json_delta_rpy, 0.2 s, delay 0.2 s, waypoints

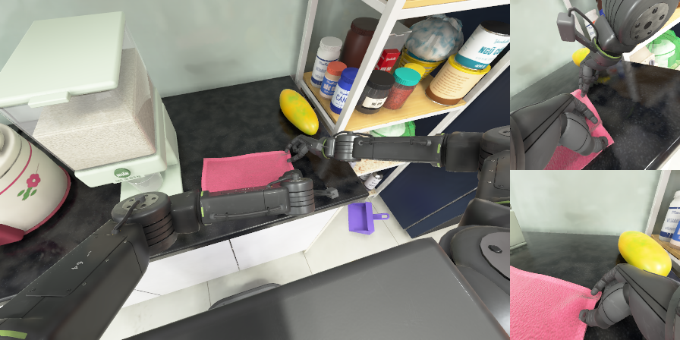R 515 -257 12, 9 64 -76, 99 -14 0, 17, tips 15 18 105, 13 58 105, 5 37 62, -9 34 55, -18 33 49. L 380 -235 14, -3 -26 -96, -99 14 -1, 13, tips 13 -24 105, 13 -63 106, 5 -36 62, -8 -33 55, -18 -32 50. Camera 119 -22 578, 54 -16 -83, -28 -96 0

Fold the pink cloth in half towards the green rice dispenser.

{"right": {"position": {"x": 0.3, "y": -0.5, "z": -3.6}, "rotation": {"roll": -0.2, "pitch": 0.3, "yaw": -0.1}, "grip": 0.16, "thumb": {"thumb_x": -2.2, "thumb_y": 0.4, "thumb_z": -0.5}, "index": {"index_x": -0.1, "index_y": -10.0, "index_z": 0.3}, "middle": {"middle_x": 0.0, "middle_y": 0.1, "middle_z": 0.0}, "ring": {"ring_x": -0.1, "ring_y": 0.2, "ring_z": 0.3}, "little": {"little_x": 0.3, "little_y": 0.0, "little_z": -0.1}}, "left": {"position": {"x": 0.5, "y": 0.0, "z": -2.9}, "rotation": {"roll": -0.1, "pitch": 0.6, "yaw": 0.0}, "grip": 0.02, "thumb": {"thumb_x": -0.7, "thumb_y": -11.5, "thumb_z": -0.7}, "index": {"index_x": 0.0, "index_y": 2.0, "index_z": 0.0}, "middle": {"middle_x": 0.0, "middle_y": 0.0, "middle_z": 0.1}, "ring": {"ring_x": -0.1, "ring_y": 0.1, "ring_z": 0.0}, "little": {"little_x": 0.6, "little_y": 0.0, "little_z": 0.0}}}
